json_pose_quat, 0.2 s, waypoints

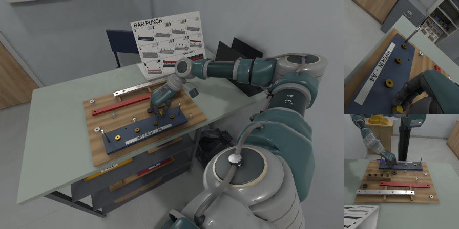R 434 -356 845, 7 3 -100, 42 91 6, 4, tips 14 35 124, 24 54 125, 6 56 126, -10 43 56, -22 42 51. Base. Camera 103 -63 1346, 43 -48 -76, -75 -67 0
{"arm": {"position": [0.434, -0.356, 0.845], "rotation": [0.030, 0.216, 0.976, 0.022], "gripper": 0.004, "thumb": [0.014, 0.035, 0.124], "index": [0.024, 0.054, 0.125], "middle": [0.006, 0.056, 0.126], "ring": [-0.010, 0.043, 0.056], "little": [-0.022, 0.042, 0.051]}, "base": [0.000, 0.000, 0.000]}

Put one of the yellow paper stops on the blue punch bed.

{"arm": {"position": [0.435, -0.355, 0.843], "rotation": [0.005, 0.216, 0.976, 0.003], "gripper": 0.000, "thumb": [0.014, 0.038, 0.123], "index": [0.024, 0.053, 0.124], "middle": [0.006, 0.054, 0.125], "ring": [-0.011, 0.044, 0.056], "little": [-0.021, 0.042, 0.051]}}
